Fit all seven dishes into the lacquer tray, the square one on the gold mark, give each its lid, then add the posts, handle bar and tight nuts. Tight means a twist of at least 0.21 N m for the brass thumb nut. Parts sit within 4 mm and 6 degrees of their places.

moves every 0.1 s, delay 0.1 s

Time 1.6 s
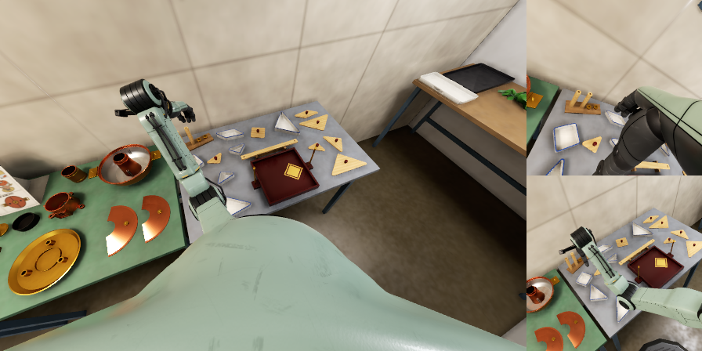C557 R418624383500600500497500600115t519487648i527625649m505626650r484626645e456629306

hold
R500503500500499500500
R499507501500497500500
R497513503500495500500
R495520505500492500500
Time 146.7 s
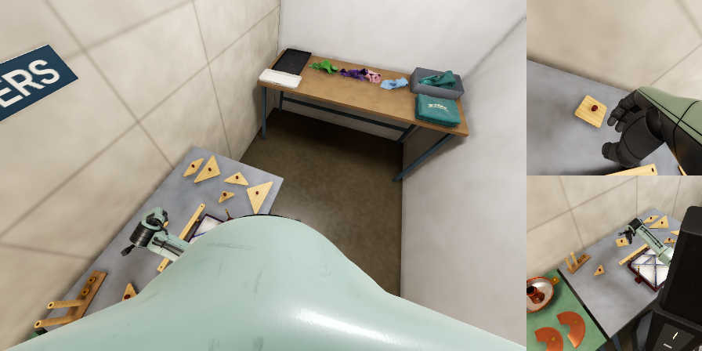C557 R381705312501600500443500582031t519531649i531582650m508582650r487548580e480659254

R469508517501517500500
R470508518500516500500
R471510518500515501500
R474512516500514501500
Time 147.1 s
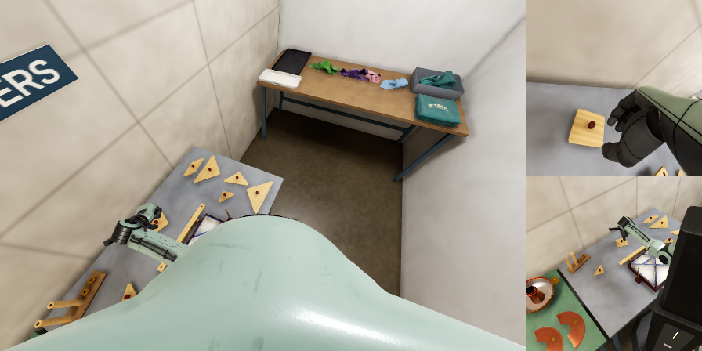C557 R368709319501600500466500594031t519531649i531582650m508582650r487548580e463654260

R477514513500513500500
R485517508501509500500
R493520504
R498518500500501501500
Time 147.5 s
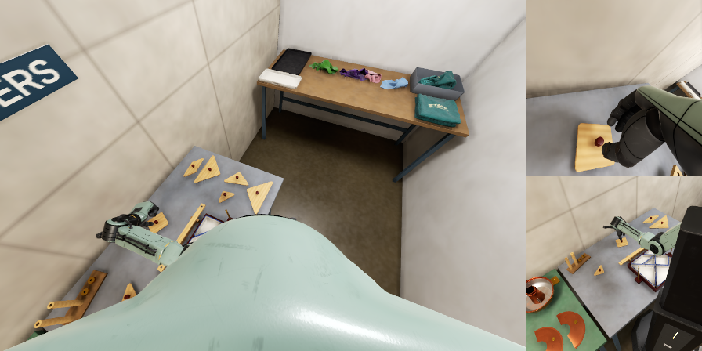C557 R360716323501600500481500598031t519531649i531582650m508582650r487548580e448645264

R500511499
R501506499
hold
hold
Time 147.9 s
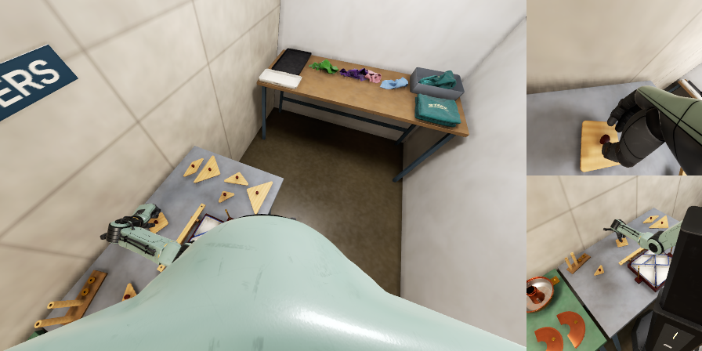C557 R359721323500600500482500598031t519531649i531582650m508582650r487548580e446644265

R500507499
R499513498
R499514498
R500510498
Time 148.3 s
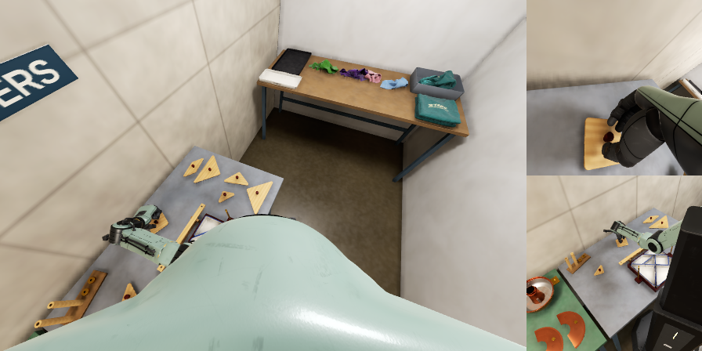C557 R359724323500600500482500598031t519531649i531582650m508582650r487548580e445643265

R501506498
R501502499
hold
hold
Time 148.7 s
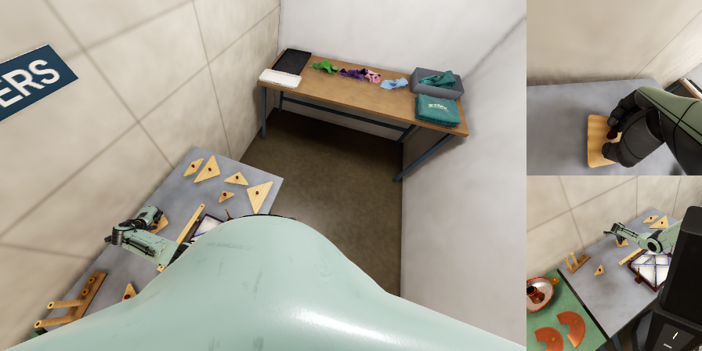C557 R359727322500600500482500598031t519531649i531582650m508582650r487548580e444643265

Rt500503500i500499500m500498500
Rt500506500i500496500m500495500
Rt500506500
Rt500505500i500496500m500495500
Rt500505500i500496500m500495500
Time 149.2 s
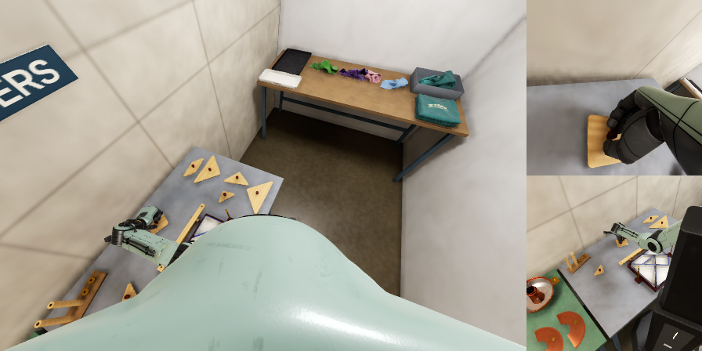C557 R359727322500600500482500598023t519536649i531579650m508577650r487548580e444643265

Rt500504500i500496500m500495500
Rt500505500i500496500m500495500
Rt500505500i500496500m500495500
Rt500500499i500496500m501500500
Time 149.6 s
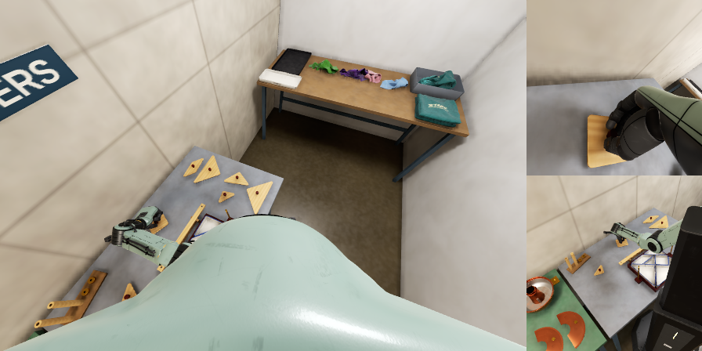C557 R359727322500600500482500598012t519541649i531573650m508572650r487548580e444643265

R500500500t500499499i500496500m500501499
Rt500503499i499500500m500498499
Rt501511498i499498499m499494498r500500498
Rt502516496i499496498m500492498r500500496
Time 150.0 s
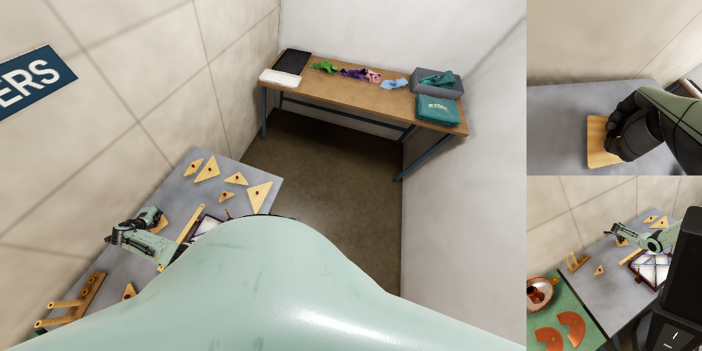C557 R359727322500600500482500598011t519541649i531571650m508571650r487548580e444643265

R500499500
R500495500t501513496i499494498r500500496
R500489500m499493497r500500497
R500481500i499493498r500500497
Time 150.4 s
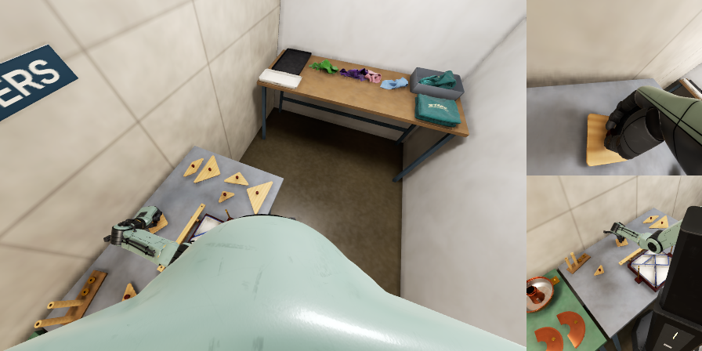C557 R359725322500600500482500598008t520544649i531572650m509570650r487549575e444643265

R501474501t500514496r500501497
R507468500m500493497r500501497
R516466498500502499500t501516494i498492497m500492496r500501497
R529475494500504499500t501517494i498491497r500501497
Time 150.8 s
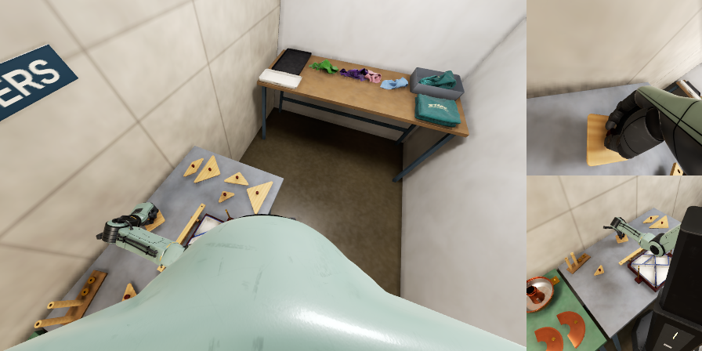C557 R361713322500600500482500598007t520544649i531572650m508570650r487550571e448646264

R541486490500505500500
R547494489500506500500r500501498
R548497490500506499500r500502499
R549499490500506499500
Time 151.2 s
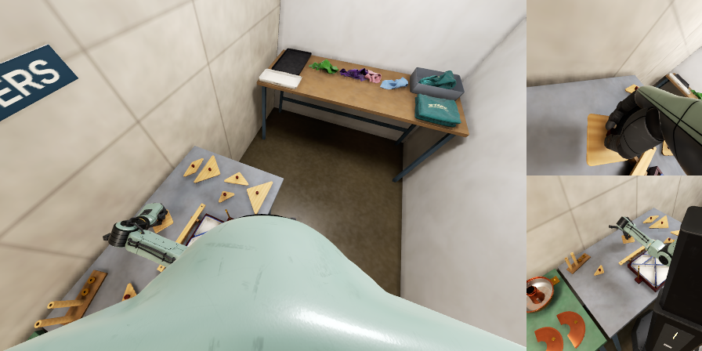C557 R376707319499600500489500599007t520544648i531572650m508569650r487551568e462654259

R548500489500506499500
R548500488499506499500
R548501488499506499500
R549501489500506499500
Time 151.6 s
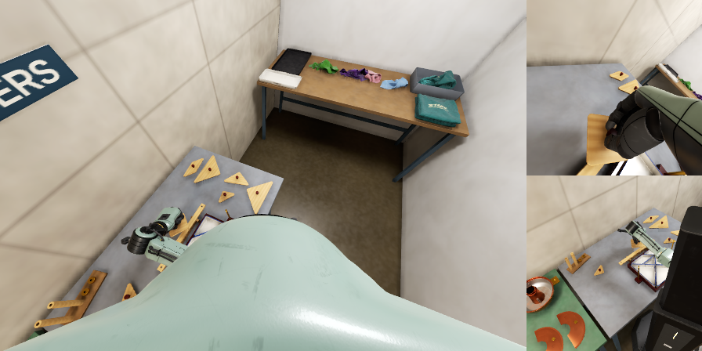C557 R399706313499600500498500600007t520544648i531572650m508569650r487552568e480660253

R550501490500506499500
R550499490500506499500
R550497490500506499500
R549498490500506499500
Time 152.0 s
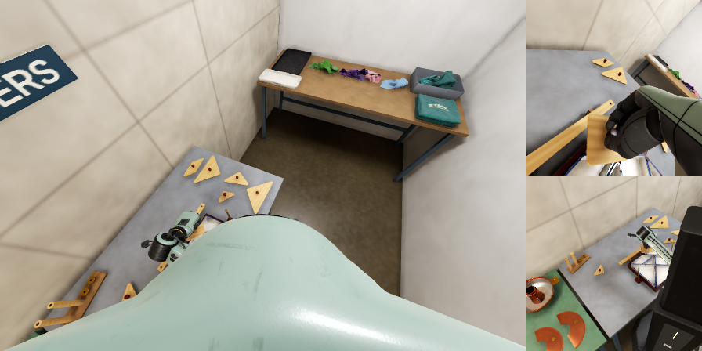C557 R421706308500600500507500600007t520545648i531572650m508569650r487552568e498662246

R548500490500506499500t500516494
R545501491500506499500
R541502492500505499500
R530509494500504499500
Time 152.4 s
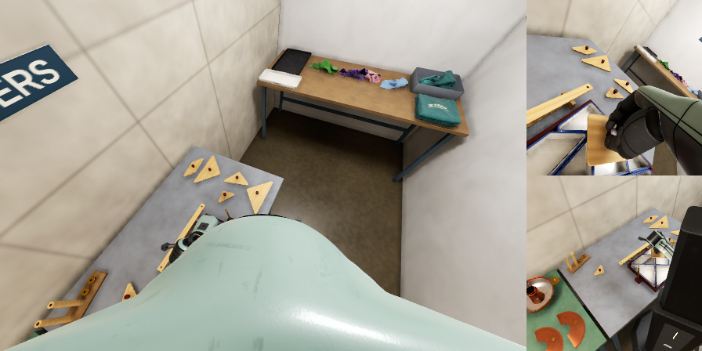C557 R439705304500600500515500599007t520544648i531572650m508569650r487552568e514661239

R518515496
R507516498
R501512500
R500506501
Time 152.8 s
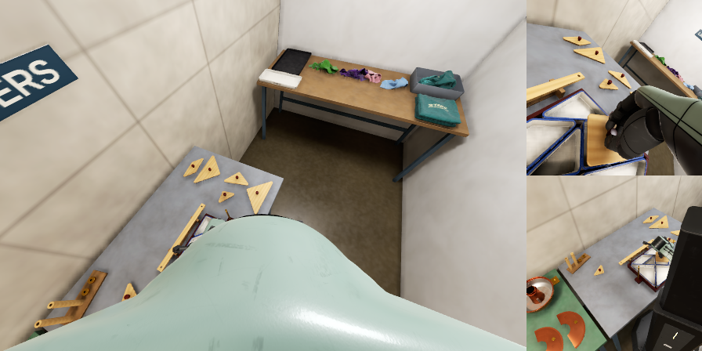C557 R448711302501600500518500598007t520544648i531571650m508569650r487552568e522659235

hold
hold
hold
R500505500499500500500
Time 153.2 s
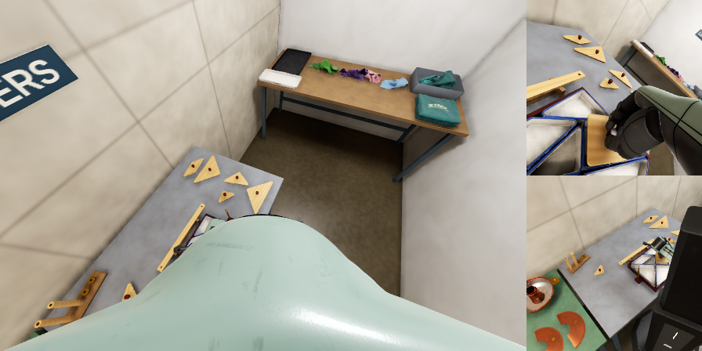C557 R448712302501600500518500598007t520544648i531571650m508569650r487552568e522659235

R501510499498500500500
R501509499
R501507499
R500505500
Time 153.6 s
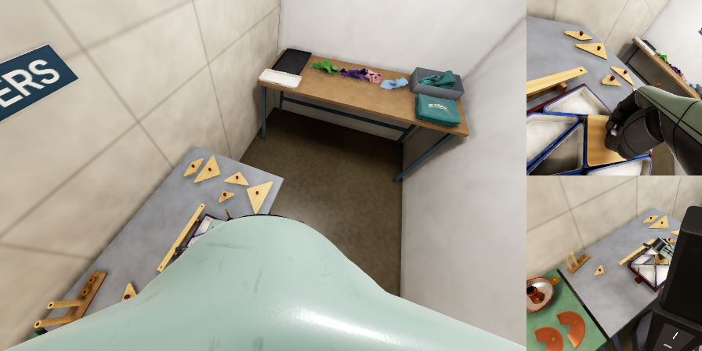C557 R448716302501600498518501598007t520544648i531571650m508569650r487552568e522659234

R499504500t499515495m500491496
hold
hold
hold
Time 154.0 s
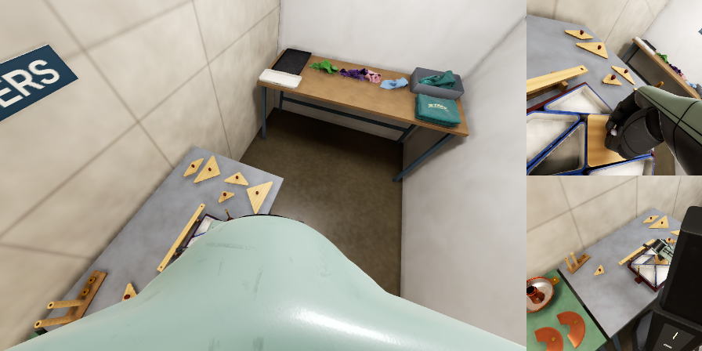C557 R448717302501600499518501598007t519544648i531571650m508569649r487552568e522659235

R500502500
R500503499
hold
hold
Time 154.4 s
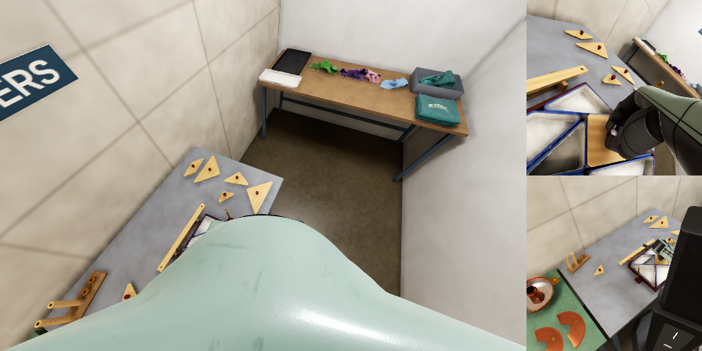C557 R448717302501600499518501598007t519544648i531571650m508569649r487552568e522659235

Rt500512496i499494498m499493497
Rt500504499i500498499m500498499
Rt500499500i500501500m500501500
hold
Rt500499500i499501500m500501500
R500502500t500499500m500501500
Rt500497500i500503500m500503500
Rt500491500i500507500m500507500r500498503
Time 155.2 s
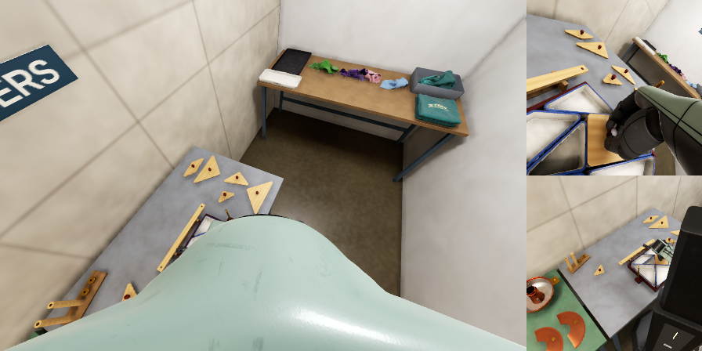C557 R448718302501600499518501598011t519542649i531573650m508571650r487552568e522659235

Rt500486500i500512500m500512500r500497507
Rt501485500i500513500m500509500r500497508
Rt501488500i500511500m500504500r500499507
Rr500499505
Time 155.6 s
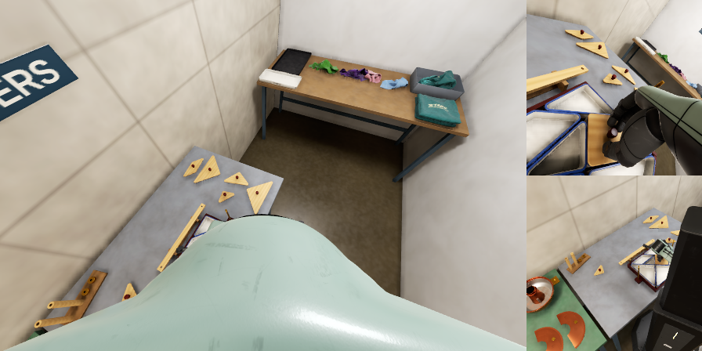C557 R448718302501600499518501598033t519531648i531583649m508582650r487549574e522659235

Rt500501500r500500504
Rt500505500i500499501
Ri500498501
Ri500497500
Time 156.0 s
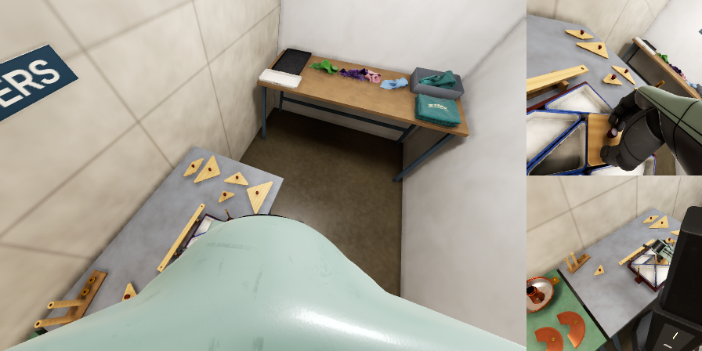C557 R448718302501600499518501598039t520527648i531588649m508582649r487549580e522659235

Ri500496500
Ri500499500m500499500
Rt500507499i500496500m500496499r500500497
R500501499t501515497i499493499m500493498r500500496
R500496499t501516496i499491498m500492497
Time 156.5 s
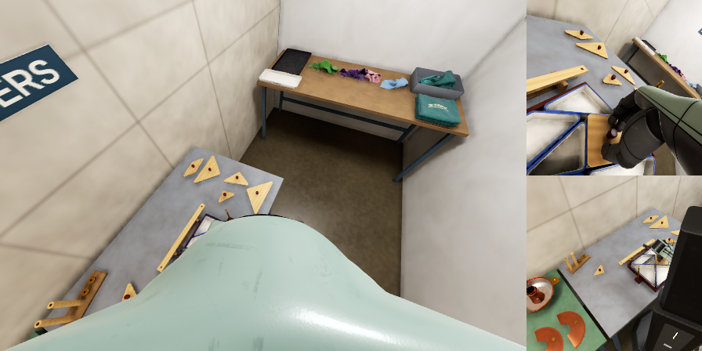C557 R448717302501600499518501598033t520531648i531586650m508581649r487549579e522659235

R500490499t499494501i500498500m500503501r500500502
R500481500i501502501
R496476499500499500500
R483478493500497500500
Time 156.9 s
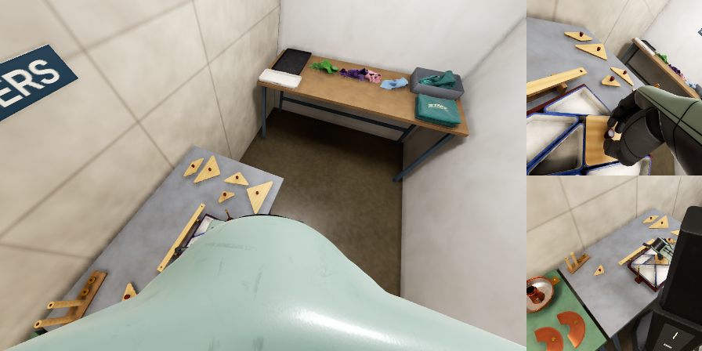C557 R448713302501600499518501598026t520535648i530580649m508580649r487549579e522659235

R470484486500494499500
R462491483500493499500
R458497482500492500500
R455499481500491501500
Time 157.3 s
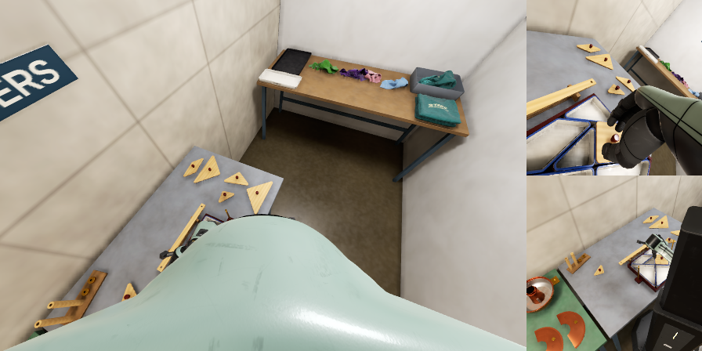C557 R437706297502600500511500599032t519531648i531581650m508581649r487549579e516660240

R453500479499491501500
R453499479499491500500
R453497479500491500500
R456498477500491501500
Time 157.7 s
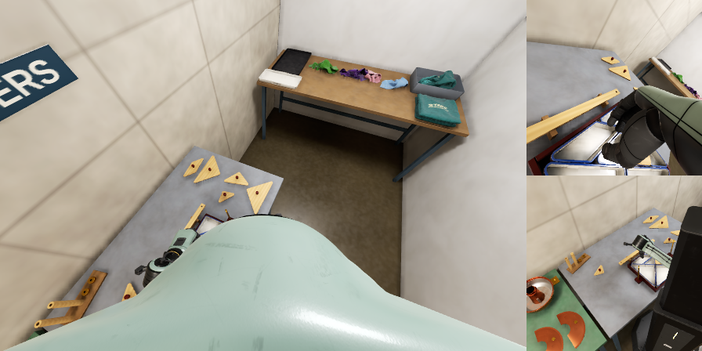C557 R417705288501600500498500600032t519531648i531581650m508581649r487549579e503662245

R458500474499491501500
R459501473499491501500
R458500472499491501500
R458501472499491501500
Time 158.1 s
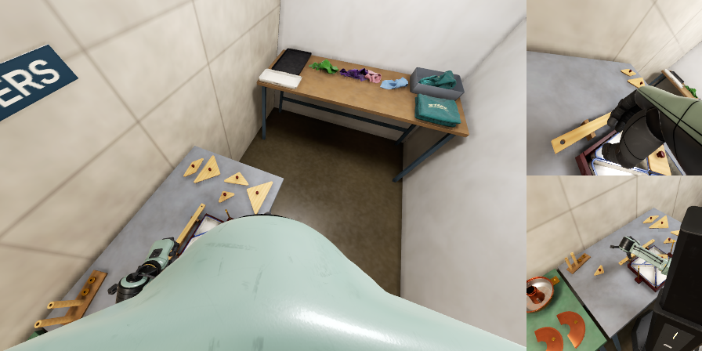C557 R400705279501600501486499599032t519531648i531581650m508581649r487549579e489661245

R459502473499491501500
R463503471500491500500
R466504469500491500500
R467503468499491501500
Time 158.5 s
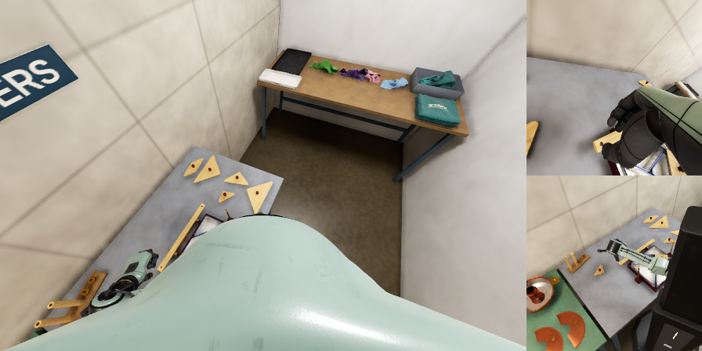C557 R380706265501600501471500596032t519531648i531581650m508581649r487549579e476659243

R468502468499492501500
R466502468499492501500
R465503469499491501500
R468510473499492501500
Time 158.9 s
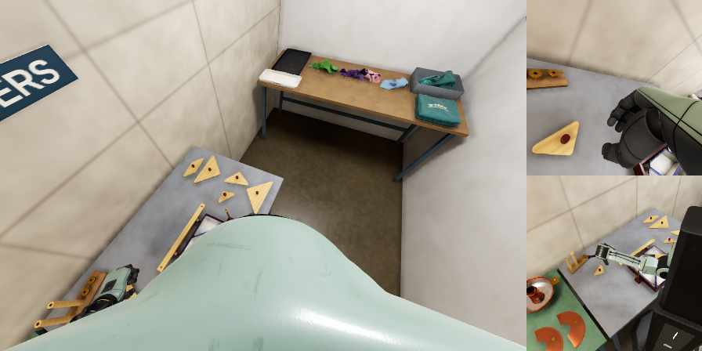C557 R365707251501600501459500591032t519531648i531581650m508581649r487549579e464655239

R474519479500494501500
R485524488
R496525496499499500500
R501520499
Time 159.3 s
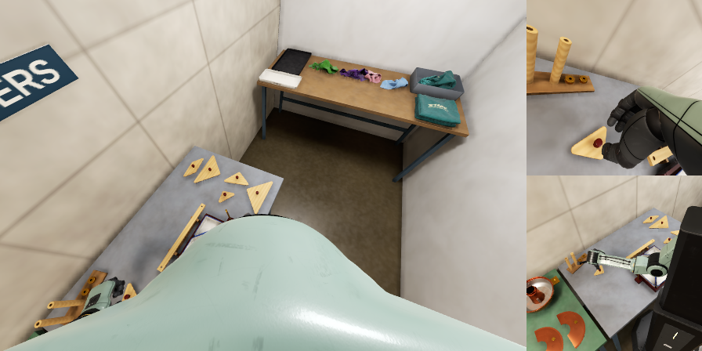C557 R354714242501600501451500587032t519531648i531581650m508581649r487549579e454650235

R501513500
R500506500
R500502501500500501500
hold
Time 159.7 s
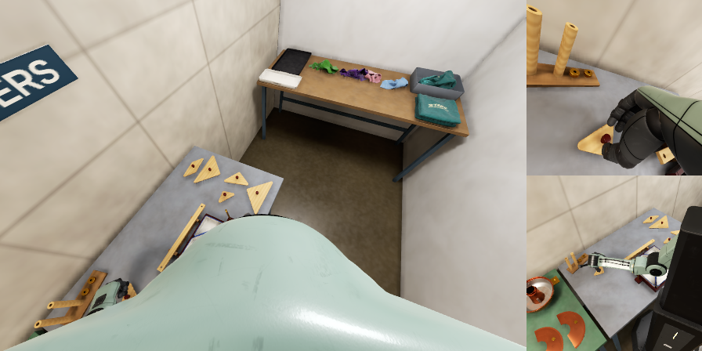C557 R354721242501600500451500587032t519531648i531581650m508581649r487549579e453650235

hold
R501505499
R501511498
R501513498
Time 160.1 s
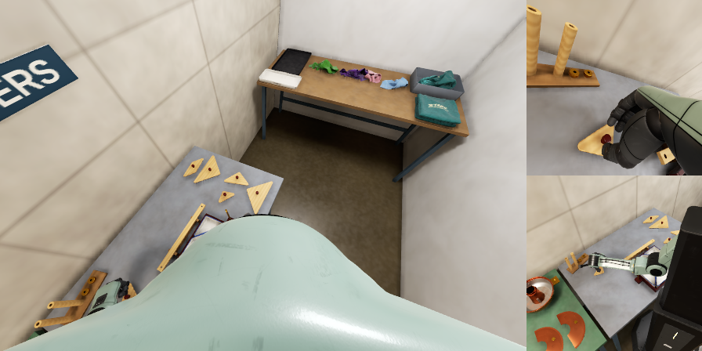C557 R354722242501600500451500587032t519531648i531581650m508581649r487549579e454650235

R500511498
R499507499
R500502500
hold
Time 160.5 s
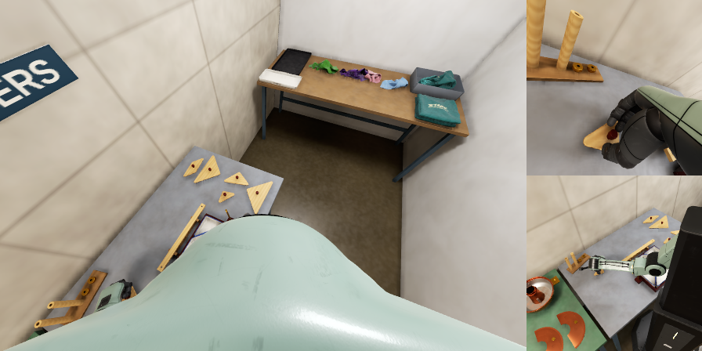C557 R354727241501600500451500587032t519531648i531581650m508581649r487549579e453650234

hold
Rt500501500i500499500m500499500
Rt500505500i500495500m500496500
hold
Ri500495500m500496500
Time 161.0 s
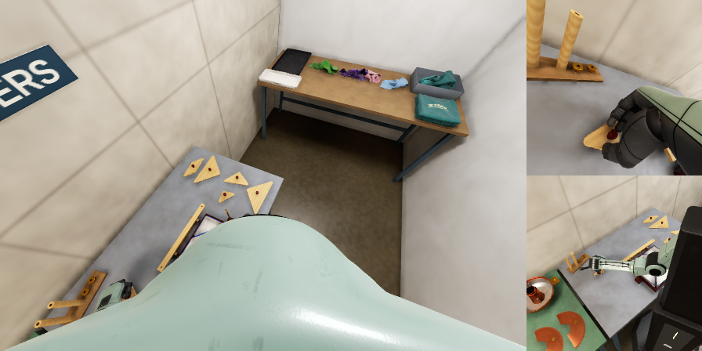C557 R354727241500600500451500587031t519531648i531581650m508581649r487549579e453650234

Rt500503500i500495500m500496500
Rt500503500i500495500m500496500
Ri500495500m500496500
Rt500503500i500495500m500496500
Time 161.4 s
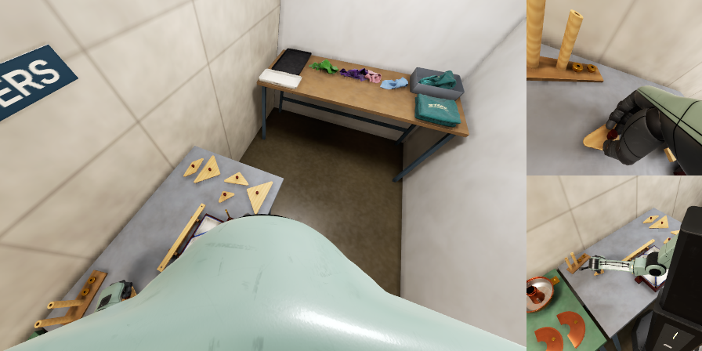C557 R354727241500600500451500587018t519537648i531573650m508575650r487549579e453650234

Rt500503500i500495500m500496500
Rt500504500i500495500m500495500
Rt500499500i500494500m500495500
Rt500503499i499498499m500499499
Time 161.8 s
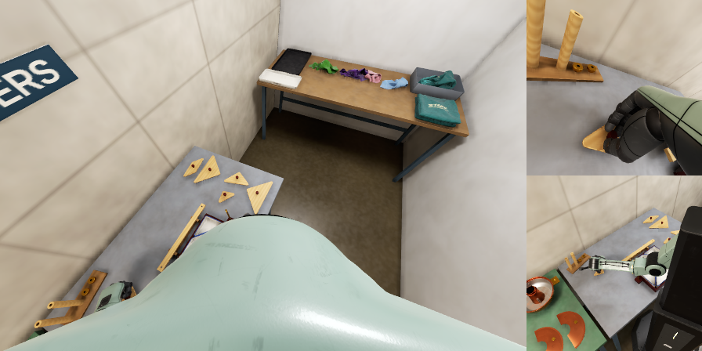C557 R354727241501600500451500587011t520539648i531568650m508571650r487549579e453650234

Rt501511497i499497498m500497498r500500497
Rt502519494i498495497m499495497
Ri498493497m499493497r500500496
Ri498491497m499492496r500500497
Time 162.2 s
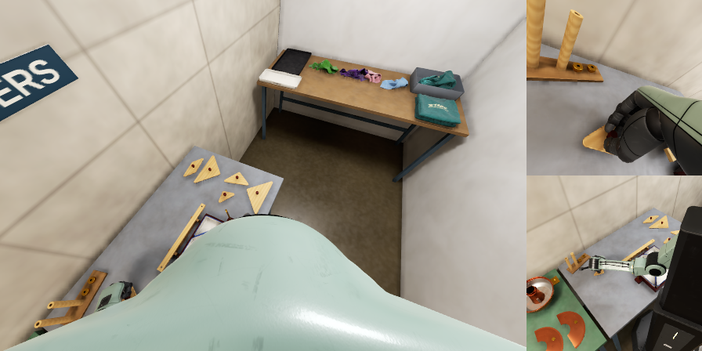C557 R354727241501600500451500587008t520541648i531566650m508570650r487549577e453650234

Rr500500497
Rr500500497
Ri498492497r500501497
hold
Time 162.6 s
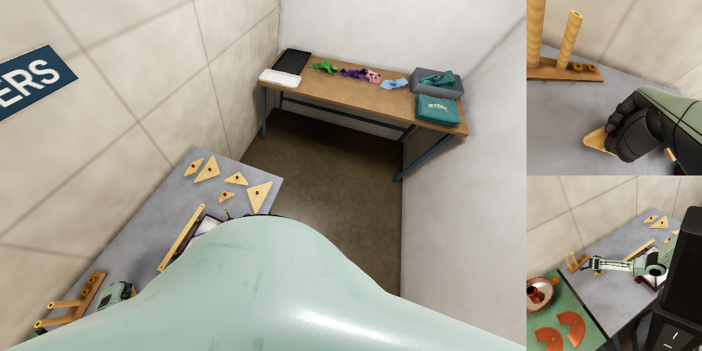C557 R354726241500600500451500587007t520542648i531565650m507569649r487549574e453650234

Rr500501497
R500499500
R500495500t501515495r500501497
R499489500
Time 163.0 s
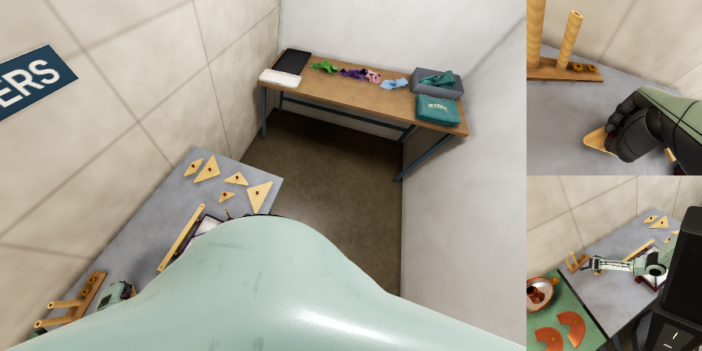C557 R354726241500600500451500587007t520542648i531565650m507569649r487550570e453650234

R499482500
R500476501
R504469503
R509466507500501500500
